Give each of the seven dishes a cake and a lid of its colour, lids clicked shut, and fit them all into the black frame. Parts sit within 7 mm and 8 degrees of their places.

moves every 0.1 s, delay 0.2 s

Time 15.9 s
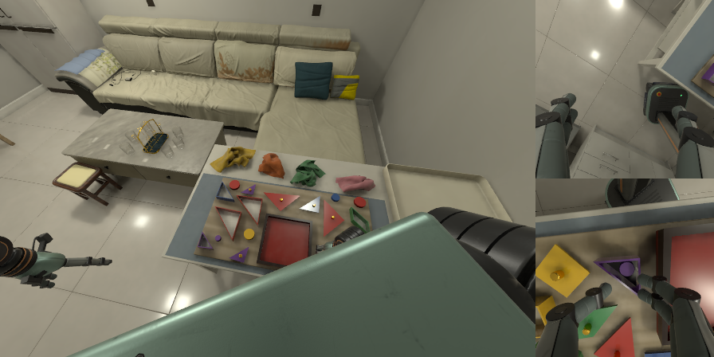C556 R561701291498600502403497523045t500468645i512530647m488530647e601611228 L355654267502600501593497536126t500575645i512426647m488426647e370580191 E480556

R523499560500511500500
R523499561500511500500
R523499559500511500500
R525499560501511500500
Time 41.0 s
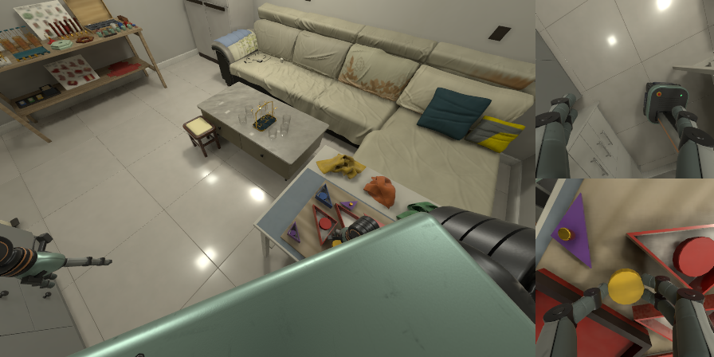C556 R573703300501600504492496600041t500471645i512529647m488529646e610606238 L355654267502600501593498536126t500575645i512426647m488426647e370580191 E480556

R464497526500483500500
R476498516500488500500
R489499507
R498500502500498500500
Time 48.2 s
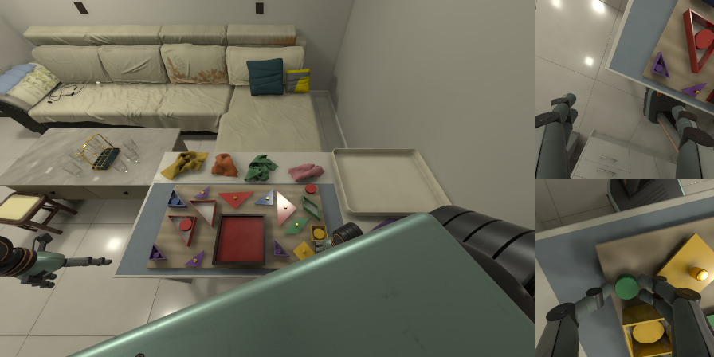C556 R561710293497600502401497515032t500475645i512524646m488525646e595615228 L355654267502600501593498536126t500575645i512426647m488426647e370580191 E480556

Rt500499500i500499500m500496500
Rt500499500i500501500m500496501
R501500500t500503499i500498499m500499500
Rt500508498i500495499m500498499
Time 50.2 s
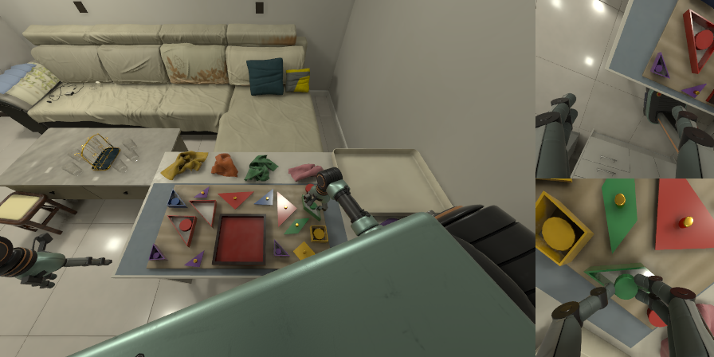C556 R552698345499600502428497570024t500480645i512520647m488521646e580628269 L355654267502600501593498536126t500575645i512426647m488426647e370579190 E480556

hold
R500505499
R499510498
R499513498
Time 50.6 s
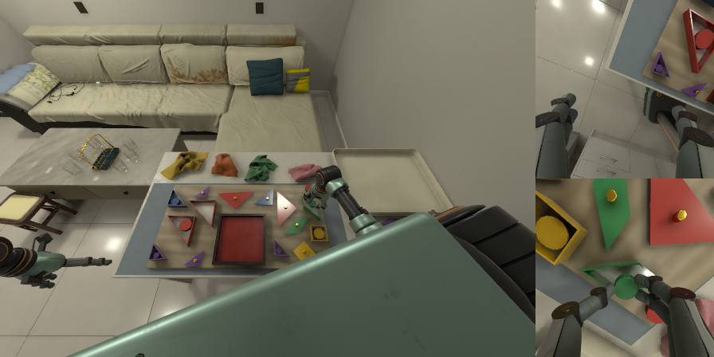C556 R552698345499600503429497570024t500480645i512520647m488521646e579628269 L355654267502600501593498536126t500575645i512426647m488426647e370580190 E480556

R500512499
R501510499
R501506499t500508497i500493498m500494498
R501502499t500503499i500498499m500498499
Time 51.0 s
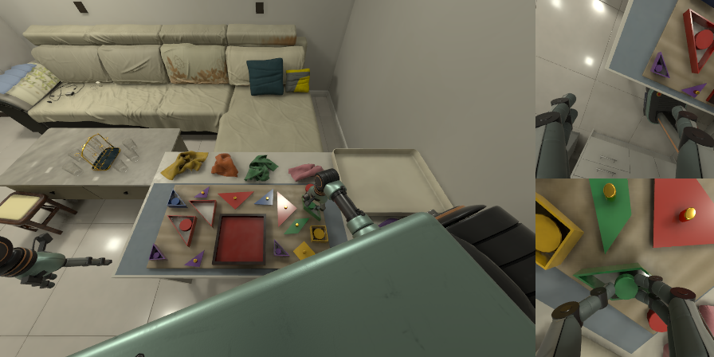C556 R552704345499600503429497570024t500480645i512520647m488521646e577629269 L355654267502600501593498536126t500575645i512426647m488426647e370580190 E480556

Rt500499500i500501500m500501500
R500500499t500498500i500502500m500502500
Rt500497500i500503500m500503500
Rt500497500i500503500m500504500
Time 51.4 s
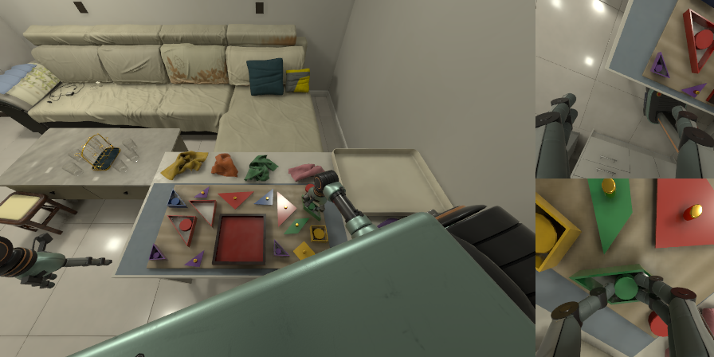C556 R552705345499600503429497570027t500478646i512522647m488522646e577629269 L355654267502600501593498536126t500575645i512426647m488426647e370580190 E480556

Ri500504500
Ri500504500m500501500
R501499500t500499500i500504500
R501493500m500499500
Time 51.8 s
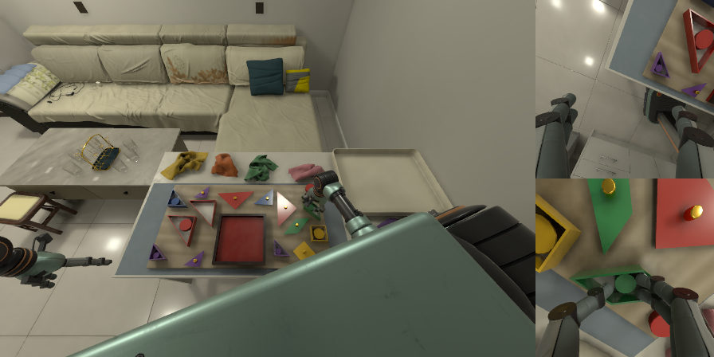C556 R552705345499600503429497570033t500475646i512524646m488526646e577629269 L355654267502600501593498536126t500575645i512426647m488426647e370580190 E480556

R502488501t500496500i500507501m500503500
R503489506t500487500i500514500m500511500
R504494514t500483500i500516500m500517500
R505497530
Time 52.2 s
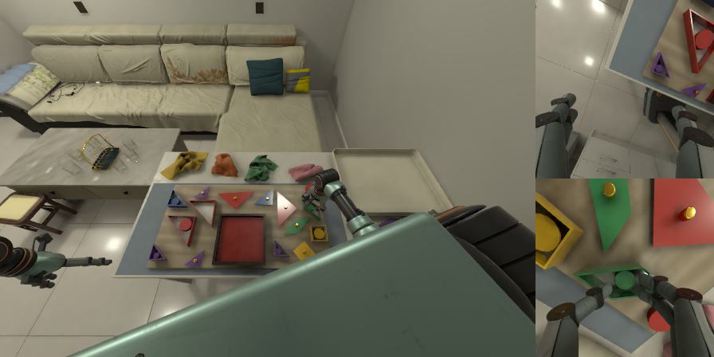C556 R552702346499600503429497570041t500471646i512530647m488528646e578628270 L355654267502600501593498536126t500575645i512426647m488426647e370580190 E480556

R507499543m500509500
R507499551
R507498550i500501500
R505498539t500499500
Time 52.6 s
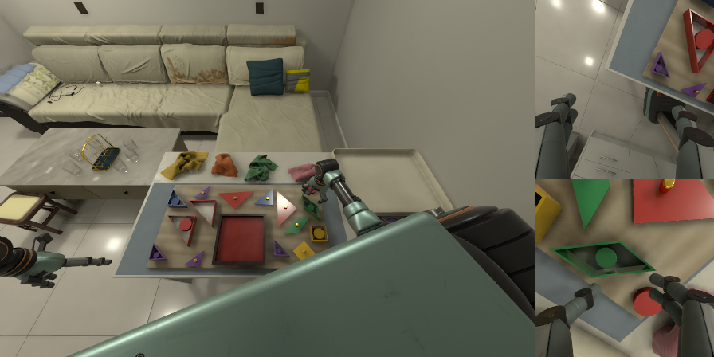C556 R555702362499600503429497570067t500457646i512542646m488542646e573626284 L355654267502600501593498536126t500575645i512426647m488426647e370580190 E480556

R504499523
R503499508
R502498502
hold
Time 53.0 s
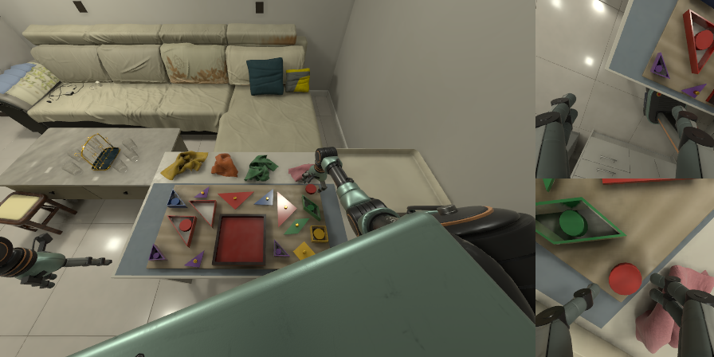C556 R556701373498600503429497570068t500457646i512542646m488542646e569621295 L355654267502600501593498536126t500575645i512426647m488426647e370579190 E480556

hold
R501509499
R501517499
R500519498
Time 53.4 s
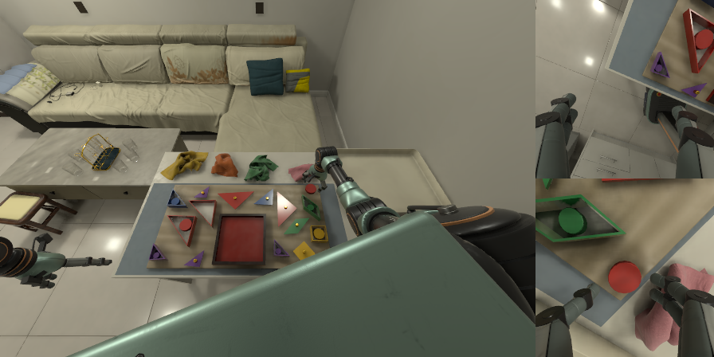C556 R556703373499600503429497570068t500457646i512542646m488542646e568621296 L355654267502600501593498536126t500575645i512426647m488426647e370579190 E480556

R500514498t500503500i500497500m500497500
R501510498t500504500
R501506499t500503500i500497500m500497500
R501503499t500505500i500495500m500495500
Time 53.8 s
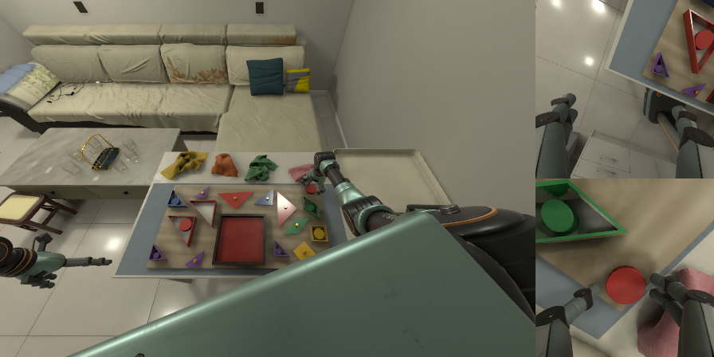C556 R556709373499600503429497570065t500459646i512541646m488541646e566621297 L355654267502600501593498536126t500575645i512426647m488426647e370579190 E480556

Rt500505500i500495500m500495500
Rt500505500i500495500m500495500
Rt500505500i500495500m500495500
Rt500505500i500495500m500495500
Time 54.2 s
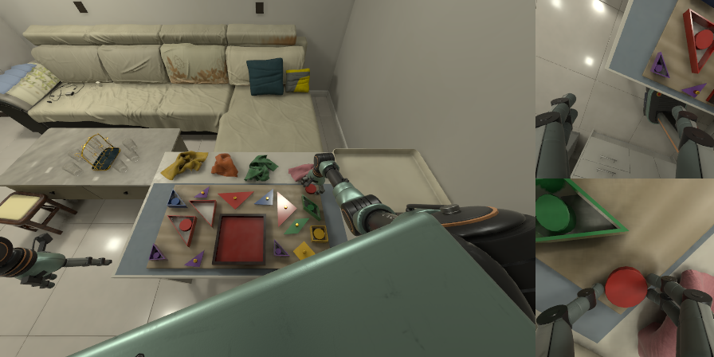C556 R556710373499600503429497570054t500464646i512536647m488535646e566621298 L355654267502600501593498536126t500575645i512426647m488426647e370579190 E480556

Rt500505500i500495500m500499500
Rt500502500i500499500m500499500
Rt500506498i500496499m500495499
Rt500510498i500493499m500491499
Rt500512497i500491498
Ri500491498m500490498
R501497500
R501489499
R498481499i500491499
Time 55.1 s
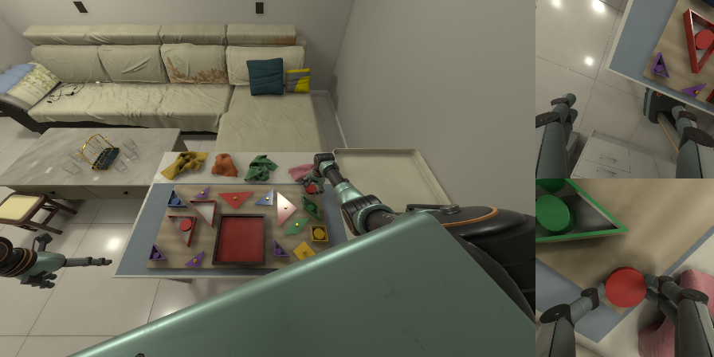C556 R556710373499600503429497570049t500467645i512533646m488533646e566621298 L355654267502600501593498536126t500575645i512426647m488426647e370579190 E480556

R486474498500501500500
R472472496500502500500
R455481493500503500500
R444492491500505500500
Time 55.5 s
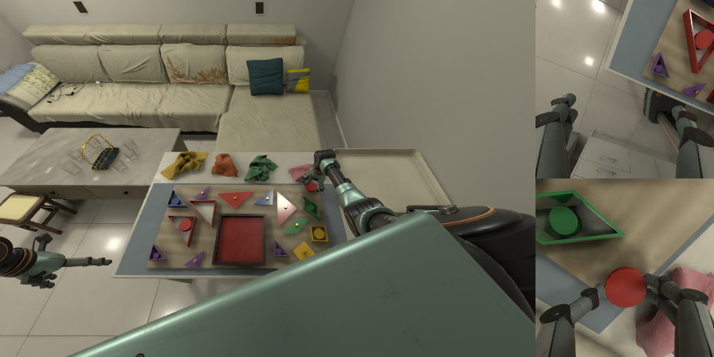C556 R552702373499600503430497571049t500467645i512533647m488533646e566623294 L355654267502600501593498536126t500575645i512426647m488426647e369579190 E480556

R437499490499505500500
R438499490500505500500
R440498490500505500500
R444498490500505500500
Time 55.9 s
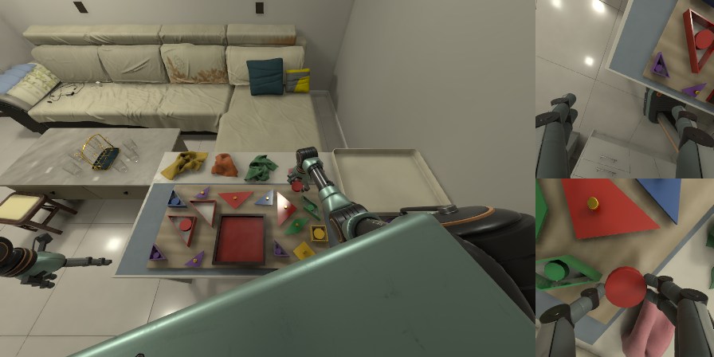C556 R529699369499600503434497575049t500467645i512533647m488533646e551625292 L355654267502600501593498536126t500575645i512426647m488426647e370579190 E480556

R459498493500504500500
R473499495
R488499497500501501500
hold
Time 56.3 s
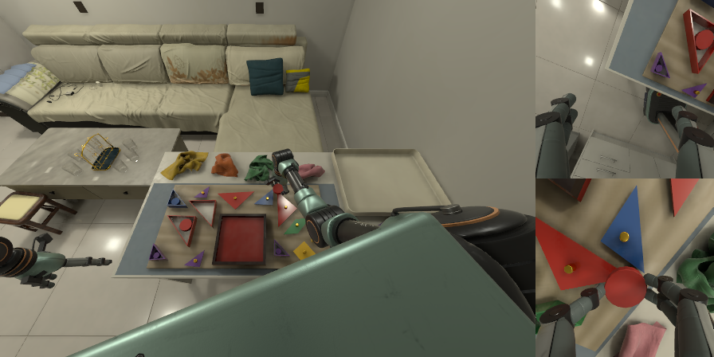C556 R509699366500600503439498580049t500467645i512533647m488533646e538624291 L355654267502600501593497536126t500575645i512426647m488426647e370579190 E480556

hold
hold
hold
hold
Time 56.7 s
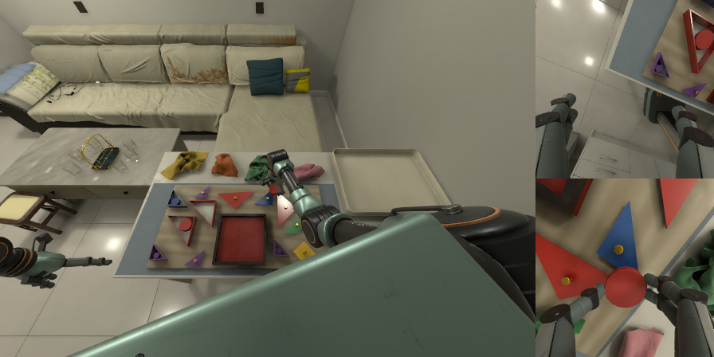C556 R507699366499600503440497580049t500467645i512533647m488533646e537624291 L355654267502600501593498536126t500575645i512426647m488426647e370579190 E480556

hold
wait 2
B500503504
R501498499 B501512516
R500498499 B502525533
